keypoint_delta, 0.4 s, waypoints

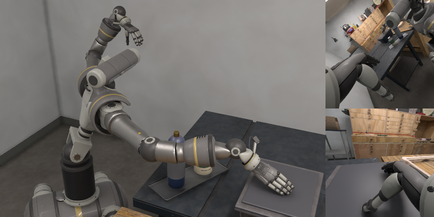R 409 873 1138, 57 78 26, 52 -10 -85, 81, tips 17 -16 100, 18 97 100, 3 97 101, -9 100 97, -23 95 80. L -175 670 2129, 14 98 -16, -64 21 74, 81, tips 13 10 103, 18 -89 104, 3 -90 105, -11 -90 102, -24 -88 86. Camera 1049, 0 45 89, 100 1 0

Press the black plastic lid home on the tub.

R502514501498501499498501499t495499500i500500500m500500500r499498501l500500500 L501501500500500500500500500
